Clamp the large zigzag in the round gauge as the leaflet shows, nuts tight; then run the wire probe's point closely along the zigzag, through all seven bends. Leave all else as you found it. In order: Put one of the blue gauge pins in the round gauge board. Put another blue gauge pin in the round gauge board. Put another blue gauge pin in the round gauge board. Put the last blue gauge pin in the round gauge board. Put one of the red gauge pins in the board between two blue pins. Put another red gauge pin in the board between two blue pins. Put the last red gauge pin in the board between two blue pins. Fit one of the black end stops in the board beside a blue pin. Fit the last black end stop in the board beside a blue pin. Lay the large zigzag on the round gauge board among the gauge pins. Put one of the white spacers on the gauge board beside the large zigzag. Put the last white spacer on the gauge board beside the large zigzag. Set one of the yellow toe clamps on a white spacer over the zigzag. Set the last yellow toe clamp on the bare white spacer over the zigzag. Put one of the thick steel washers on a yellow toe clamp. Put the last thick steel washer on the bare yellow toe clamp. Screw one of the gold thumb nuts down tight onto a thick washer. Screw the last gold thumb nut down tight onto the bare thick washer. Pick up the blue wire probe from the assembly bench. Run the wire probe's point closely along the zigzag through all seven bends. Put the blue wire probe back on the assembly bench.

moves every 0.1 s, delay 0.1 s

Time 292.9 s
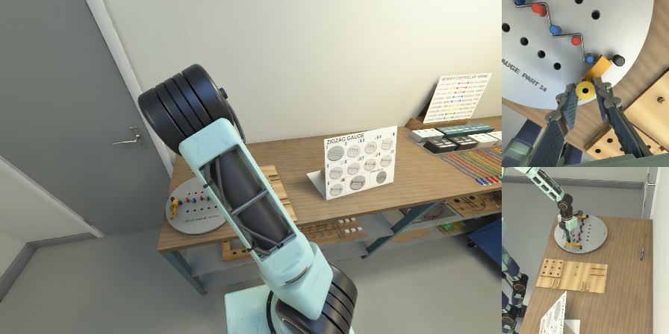C543 R470655369499600500557501582027e478525305

R501493504501552501500
R501493504502550501500
R501493504502539500500
R501493504501528500512e488506491
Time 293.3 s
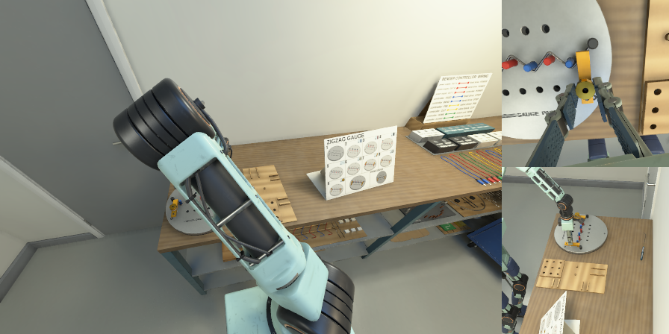C543 R470655368499600500596501529027e473527302

R501493504501515500500e490505491
R501495501501506500500e492504493
Re495503496
hold
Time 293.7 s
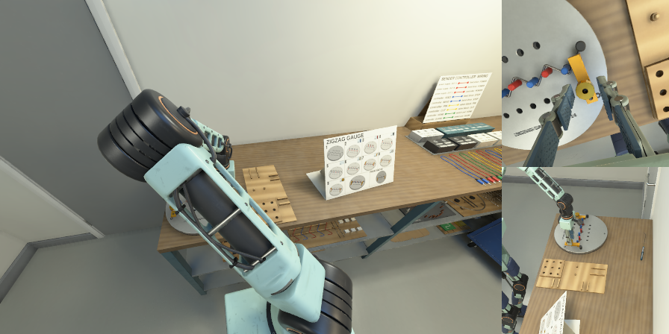C543 R470653370499600501600501509039e469530300

hold
R500500500
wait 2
R500500500500489499500
R500500500500476499500
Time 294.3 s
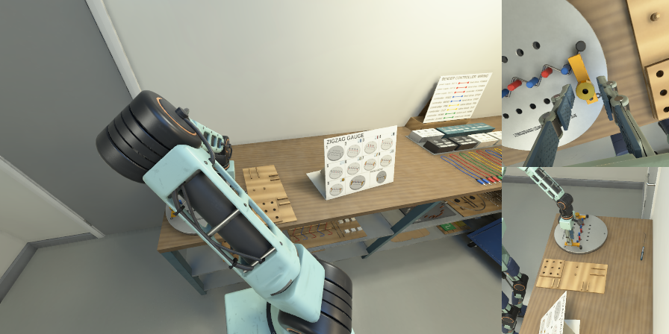C543 R470654370499600501599501512039e468530299

R500500500500462500500
R501500500500452500500
R501500500500446499500
R500500499500445499500
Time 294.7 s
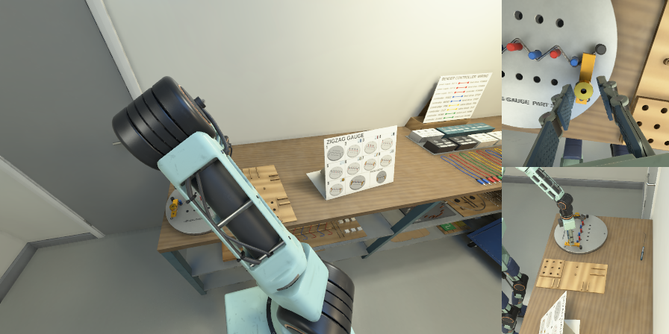C543 R470653370499600501574500567039e473527302

R499500500500445499500
R500500499500445499500
R500500500500446500500
R501501500499447500500
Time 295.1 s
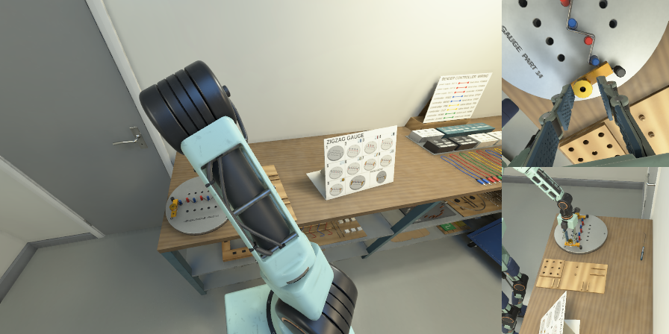C543 R470653370499600501498499600039e481523306

R500500500499447499500
R500500499500446499500
R500500499500445500500
R500500500500446500500
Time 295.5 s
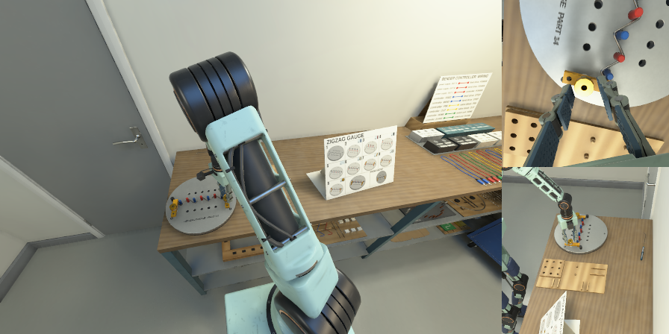C543 R470653370500600501426499567039e488521310

R500501500500445500500
R500501499499445499500
R500500500499446499500
R500500500500447500500
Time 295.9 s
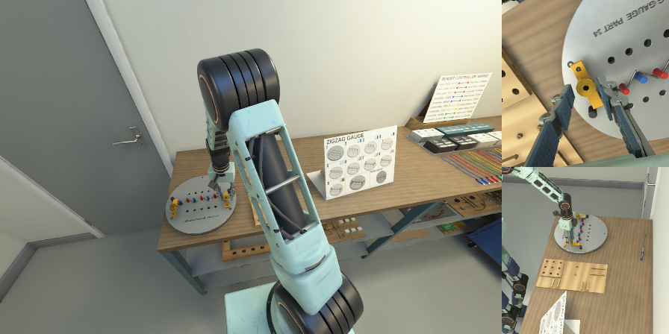C543 R470653370500600501401500489039e495520314

R500500500500446500500
R500500500500445500500
R500501500500446500500
R500501499500446500500
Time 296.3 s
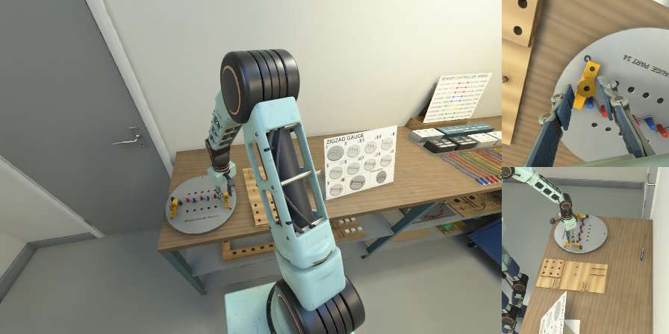C543 R470653370499600501441500419039e502520318

R500500499500446499500
R500500500499447499500
R500501500499446500500
R500501500500446500500
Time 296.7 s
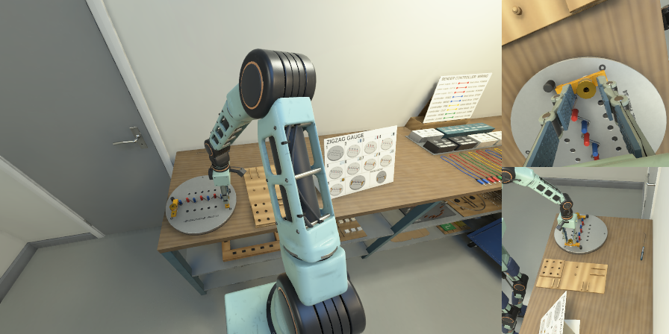C543 R470654370499600501530501405039e511521323

R500500499500446500500e513503507
R500500499500446500500
R500501500500445500500
R500501500500446500500
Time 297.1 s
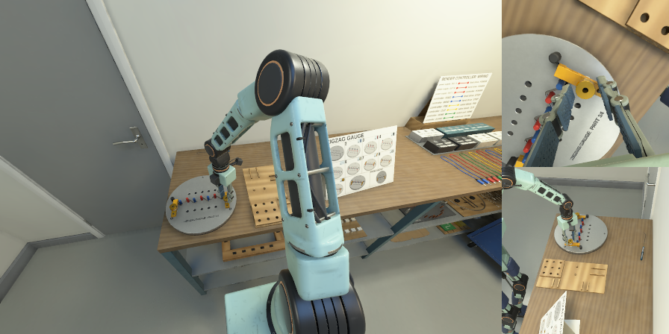C543 R470654370499600501586501449039e516522325

R500500500500446500500
R500500499500446500500
R500500500500447500500
R500501500499447500500
